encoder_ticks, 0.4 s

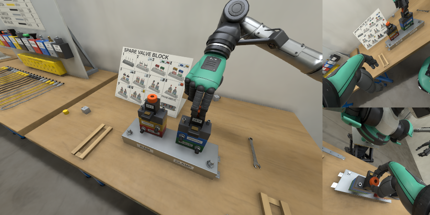R joints 106 51 -73 99 134 -105 -79, 409 -153 222, 0 1 -100, -76 64 1, 23, tips 14 28 124, 24 65 126, 7 67 126, -10 41 57, -22 42 51. L joints 99 124 -40 134 134 -84 -8, 269 330 302, -1 0 -100, -86 50 1, 55, tips 15 -12 124, 24 -81 125, 6 -82 126, -9 -40 66, -22 -39 59. Torso joints 176. Base. Camera 184 -10 428, 76 -10 -65, -11 -99 2
3249,2624,1216,3175,3578,857,1154,23,14,28,124,24,65,126,7,67,126,-10,41,57,-22,42,51,3172,3463,1591,3575,3568,1094,1960,55,15,-12,124,24,-81,125,6,-82,126,-9,-40,66,-22,-39,59,176,0,0,2048

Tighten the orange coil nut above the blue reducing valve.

3246,2712,1227,3254,3553,987,1337,8,19,57,113,21,48,119,6,50,119,-10,43,56,-21,42,51,3172,3462,1592,3576,3568,1094,1961,55,15,-11,124,24,-81,125,6,-82,125,-9,-40,65,-22,-39,59,176,0,0,2048
